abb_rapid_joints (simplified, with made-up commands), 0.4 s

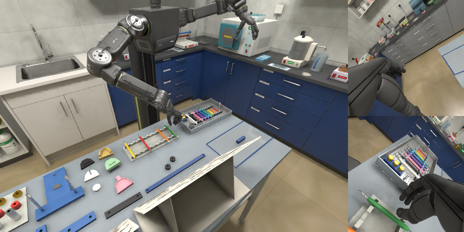R joints 46 72 -81 101 99 -39 -59, 395 -298 66, -3 -10 -99, 30 95 -10, 13, tips 13 26 104, 20 52 105, 5 52 105, -8 34 55, -18 33 50. L joints 109 51 -90 110 74 -81 61, 539 179 439, 0 0 -100, -100 0 0, 81, tips 13 10 103, 18 -89 104, 3 -90 105, -11 -90 102, -24 -88 86. Torso joints 891. Base. Camera 828 -864 647, -48 64 -60, 80 60 0
T_ROB_R: MoveAbsJ [45.7,71.6,-81.5,101.1,98.6,-39.0,-58.7], v10, fine, tool0;
T_ROB_R: g_MoveTo 12.9;
T_ROB_R: Set_thumb [12.5,26.5,104.1];
T_ROB_R: Set_index [19.7,51.9,104.8];
T_ROB_R: Set_middle [5.2,51.9,104.7];
T_ROB_R: Set_ring [-8.4,33.7,55.3];
T_ROB_R: Set_little [-18.0,33.1,50.2];
T_ROB_L: MoveAbsJ [108.7,50.6,-89.8,110.1,74.1,-80.9,60.7], v10, fine, tool0;
T_ROB_L: g_MoveTo 80.6;
T_ROB_L: Set_thumb [12.6,10.3,103.3];
T_ROB_L: Set_index [17.7,-89.0,104.2];
T_ROB_L: Set_middle [3.3,-89.5,105.2];
T_ROB_L: Set_ring [-10.6,-90.1,102.1];
T_ROB_L: Set_little [-23.7,-87.9,85.7];
Set_torso [890.8];
Set_base [0.0,0.0,0.0];

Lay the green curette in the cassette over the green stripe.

T_ROB_R: MoveAbsJ [44.0,71.7,-81.3,98.7,101.1,-38.3,-63.0], v50, fine, tool0;
T_ROB_R: Set_thumb [12.7,26.6,104.1];
T_ROB_R: Set_middle [5.2,52.0,104.7];
T_ROB_R: Set_ring [-8.4,33.7,55.4];
T_ROB_R: Set_little [-17.8,33.3,50.3];
Set_base [-0.1,0.0,0.0];
